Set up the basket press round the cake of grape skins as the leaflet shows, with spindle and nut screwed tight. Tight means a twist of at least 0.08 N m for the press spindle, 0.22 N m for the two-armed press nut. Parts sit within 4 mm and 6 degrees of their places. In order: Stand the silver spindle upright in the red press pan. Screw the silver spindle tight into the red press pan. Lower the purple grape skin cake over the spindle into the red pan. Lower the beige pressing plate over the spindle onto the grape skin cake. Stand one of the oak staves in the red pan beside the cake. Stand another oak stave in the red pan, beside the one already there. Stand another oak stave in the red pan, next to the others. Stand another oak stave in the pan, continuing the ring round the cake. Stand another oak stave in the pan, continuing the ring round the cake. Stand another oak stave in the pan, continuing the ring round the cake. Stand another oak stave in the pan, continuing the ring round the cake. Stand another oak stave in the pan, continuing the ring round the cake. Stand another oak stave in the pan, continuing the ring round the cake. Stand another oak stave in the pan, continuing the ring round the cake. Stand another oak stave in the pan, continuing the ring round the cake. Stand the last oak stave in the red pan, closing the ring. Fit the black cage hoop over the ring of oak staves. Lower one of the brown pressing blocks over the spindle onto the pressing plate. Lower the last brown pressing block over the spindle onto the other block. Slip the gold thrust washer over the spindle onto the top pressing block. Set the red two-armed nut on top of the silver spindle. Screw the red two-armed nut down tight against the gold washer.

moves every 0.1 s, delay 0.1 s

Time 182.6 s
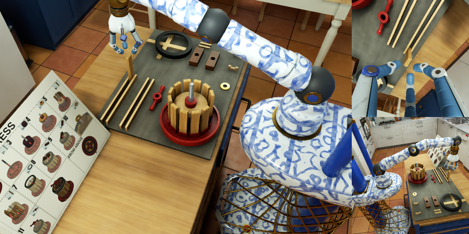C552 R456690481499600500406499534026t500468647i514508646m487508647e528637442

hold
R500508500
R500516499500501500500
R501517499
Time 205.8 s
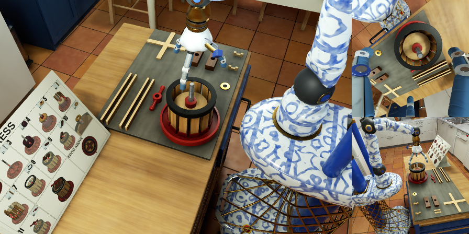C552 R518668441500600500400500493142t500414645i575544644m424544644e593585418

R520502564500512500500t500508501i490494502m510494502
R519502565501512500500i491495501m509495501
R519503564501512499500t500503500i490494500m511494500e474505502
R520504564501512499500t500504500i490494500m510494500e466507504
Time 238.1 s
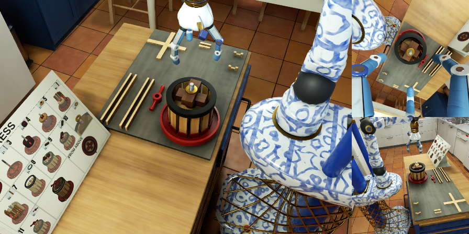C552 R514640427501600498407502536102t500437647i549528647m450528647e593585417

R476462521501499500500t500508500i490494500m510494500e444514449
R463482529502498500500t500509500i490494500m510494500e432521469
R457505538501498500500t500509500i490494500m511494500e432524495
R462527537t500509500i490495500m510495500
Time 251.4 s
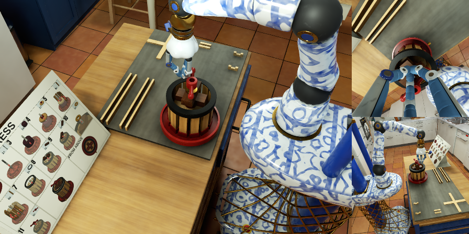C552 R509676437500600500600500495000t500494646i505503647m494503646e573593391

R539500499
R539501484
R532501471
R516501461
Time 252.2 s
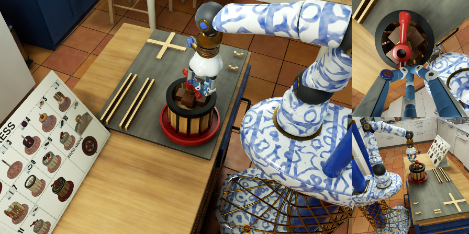C552 R519676416500600500600500495000t500494646i505503647m495503646e588594379

R458501503
R462500520
R472500533
R490500542
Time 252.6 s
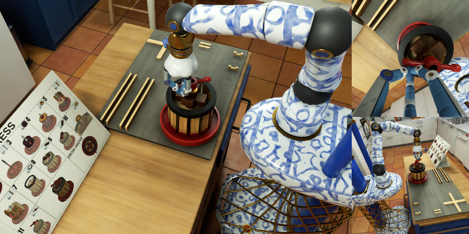C552 R503676422501600500600499495000t500494646i504503647m494502646e572597383

R506501544
R523500536
R535500525
R542501507
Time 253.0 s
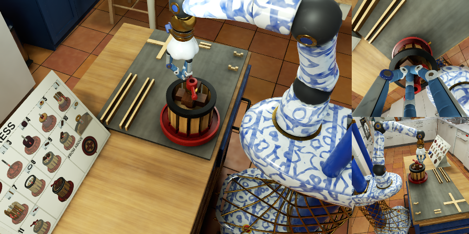C552 R511677438500600499600500495000t500494646i505503647m495502646e574593390

R543501490e539491490
R534501474
R521500463
R505501458
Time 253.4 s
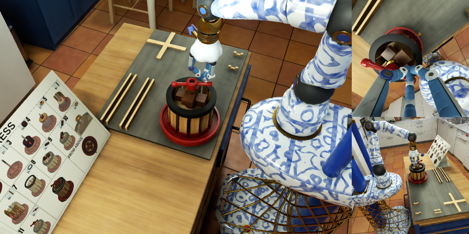C552 R525677428499600500600501495000t500494646i505503647m494502646e589592382

R490502459
R472501469e489505494
R462501481
R458501499
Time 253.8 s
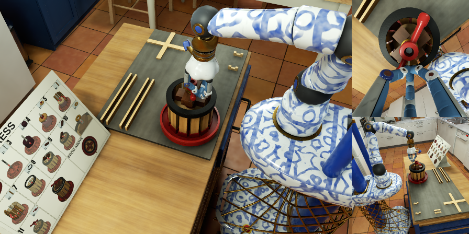C552 R516677415501600500600499495000t500494646i505503647m495502646e585596376

R460501515
R470500530
R483500541
R502500543
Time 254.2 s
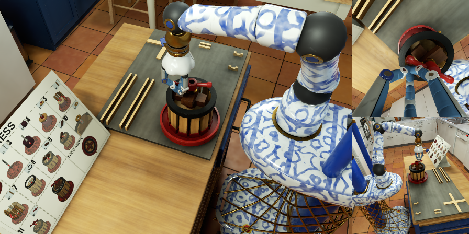C552 R503678426501600500600499495000t500494646i504503647m494502646e569598382

R518500539
R532500528
R540501514
R543501494e537490492
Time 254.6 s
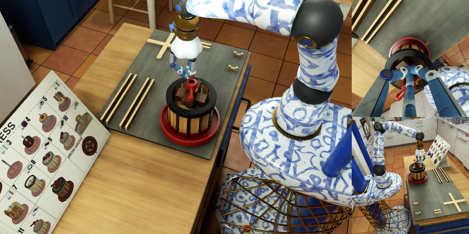C552 R514678438500600499600500495000t500494646i504503647m494502646e575593388

R539501479e536498478
R525501466e528506469
R510501458e521511468
R494502458e508510477
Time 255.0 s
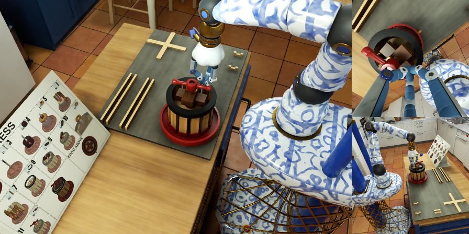C552 R526678425499600500600501495000t500494646i504503647m494502646e588595377

R478501464e495507488
R464501477t500522485i472483475m527485477
R458501493t500523485i471483474m528485476
R460500511t500524483i469482472m530484474
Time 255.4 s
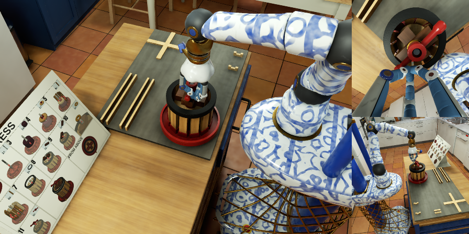C552 R512678415501600500600499495000t500494646i505503647m494502646e580598374

R466500526
R480500538
R495501544i470482472
R514500541
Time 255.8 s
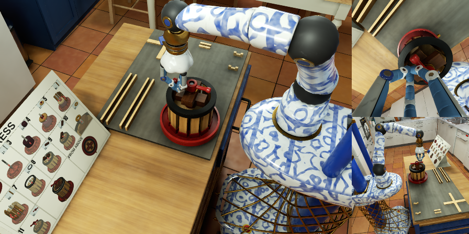C552 R503679429501600500600499495000t500494646i504503647m494502646e567600382

R529500532
R538500517
R544501501t500525483
R541501483e536496481
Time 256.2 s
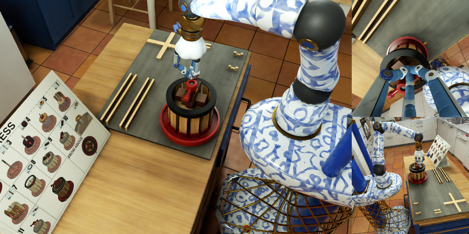C552 R518679437500600499600500495000t500494646i504503647m494502646e576594385

R530501469
R514501460
R502502458
R491501466
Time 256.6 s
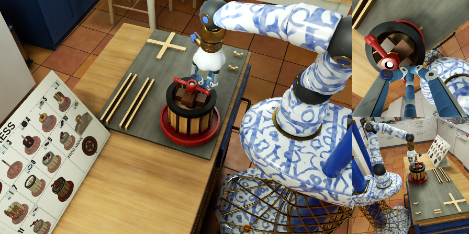C552 R525679422499600500600501495000t500494646i504503647m494502646e587598372

R486500478e498503494
R490500490e497500501
R497500497
hold
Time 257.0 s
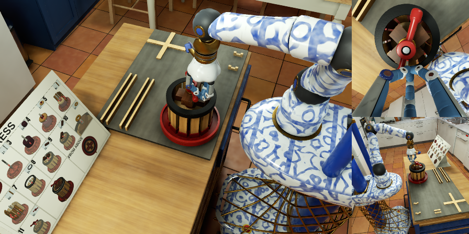C552 R522679416500600500600500495000t500494646i504503647m494502646e586599371

hold
R495500498
R491499495
R489499495
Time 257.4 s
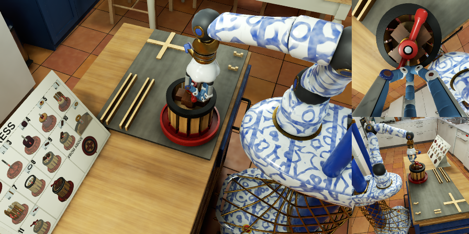C552 R520679415500600500600500495000t500494646i504503647m494502646e585599371

R489500496
R489500497
R489500499
R489500500
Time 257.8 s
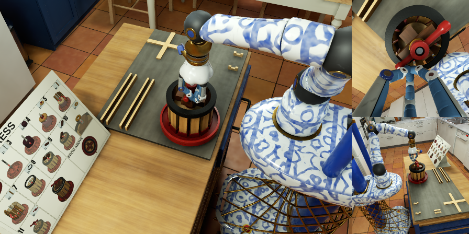C552 R515679414500600500600500495000t500494646i504503647m494502646e582600371

R488501501
R488501502
R489501503
R492500502
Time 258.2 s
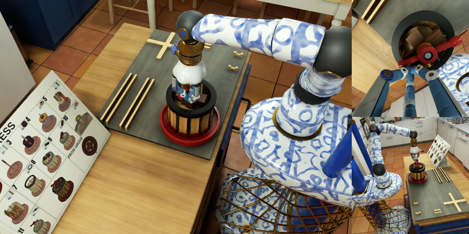C552 R511679414500600500600500495000t500495646i504504647m494503646e578601372

Rt500523484
hold
hold
R502500501
R507500500
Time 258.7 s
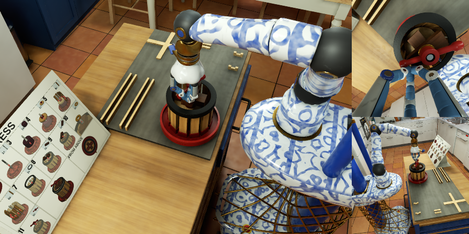C552 R511679414500600500600500495000t500495646i504504647m494503646e578601372

R511498499
R513493498
R509484498
R504476500
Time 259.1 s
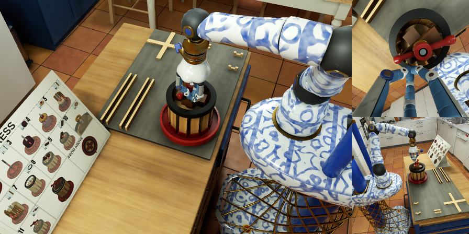C552 R515675414500600500600500495000t500495646i504504647m494503646e583599371

R502477501
R502483500
R501491500e502497504
hold
